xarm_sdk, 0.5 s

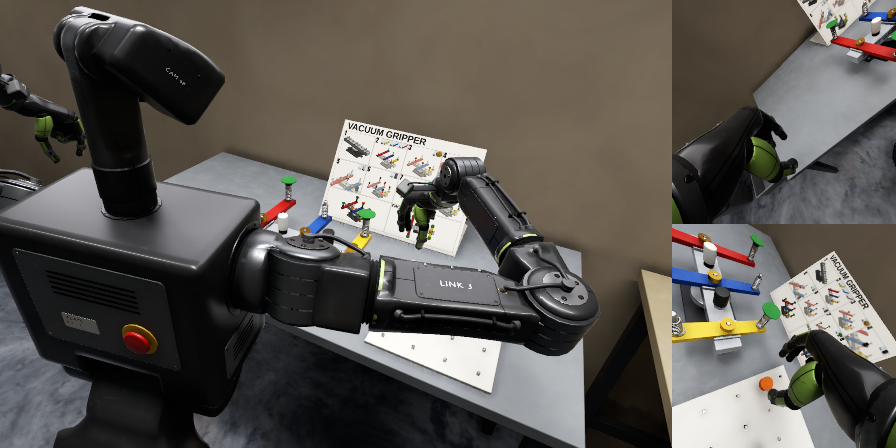R 442 -344 156, 1 0 -100, 85 52 1, 54, tips 15 12 125, 23 81 125, 6 81 125, -10 40 66, -21 39 60. L 331 420 266, 0 0 -100, -94 34 0, 20, tips 15 -22 124, 15 -71 125, 7 -44 74, -10 -40 66, -21 -39 60. Base. Camera -359 -344 660, 83 18 -53, 25 -97 6
right.set_servo_cartesian([442.1, -343.9, 156.3, 179.6, 0.2, 121.5])
right.set_gripper_position(476)
right.move_thumb(14.8, 12.3, 124.5)
right.move_index(23.4, 81.0, 125.5)
right.move_middle(6.2, 81.3, 125.1)
right.move_ring(-10.1, 40.3, 66.1)
right.move_little(-21.1, 38.7, 59.9)
left.set_servo_cartesian([331.0, 420.3, 265.8, 180.0, -0.1, -109.7])
left.set_gripper_position(181)
left.move_thumb(15.2, -22.2, 124.1)
left.move_index(15.3, -71.4, 125.3)
left.move_middle(6.6, -43.7, 73.9)
left.move_ring(-9.9, -40.1, 66.1)
left.move_little(-21.1, -39.5, 59.6)
base.move(0.0, 0.0, 0.0)

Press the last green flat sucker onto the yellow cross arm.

right.set_servo_cartesian([399.1, -435.7, 99.7, 180.0, 0.1, 107.6])
right.set_gripper_position(479)
right.move_thumb(14.9, 11.6, 124.5)
right.move_middle(6.2, 82.1, 125.1)
right.move_ring(-10.2, 40.2, 65.3)
right.move_little(-21.1, 39.1, 59.6)
left.set_servo_cartesian([330.5, 420.2, 266.0, 179.9, -0.2, -109.7])
left.set_gripper_position(179)
left.move_thumb(14.5, -22.3, 124.1)
left.move_index(15.1, -71.8, 125.1)
left.move_middle(6.6, -43.5, 73.9)
left.move_ring(-9.9, -40.0, 66.2)
left.move_little(-20.8, -39.5, 59.7)
base.move(-0.1, 0.0, 0.0)
